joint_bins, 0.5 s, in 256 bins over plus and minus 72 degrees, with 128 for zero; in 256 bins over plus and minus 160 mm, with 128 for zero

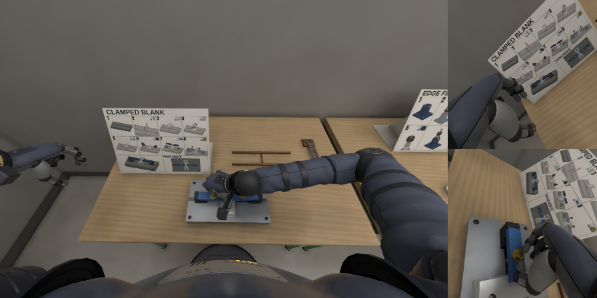R joints 60 30 -102 121 26 -54 51, 353 29 80, -1 2 -100, 55 83 1, 6, tips 17 32 107, 18 62 108, 7 44 71, -10 41 64, -22 40 58. L joints 99 116 -99 132 82 -55 8, 351 429 272, 0 0 -100, -98 18 0, 49, tips 15 -15 124, 24 -78 125, 6 -79 125, -10 -40 66, -21 -39 60. Torso joints 838. Base. Camera 124 -2 680, 59 -1 -80, -1 -100 0

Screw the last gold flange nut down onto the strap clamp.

128 128 128 128 128 128 128 29 118 125 128 136 131 129 128 128 128 128 128 128 128 128 128 128 128 128 128 128 128 129 130 128 128 128 128 128 128 128 128 128 128 128 128 128 128 128 128 128 128 128
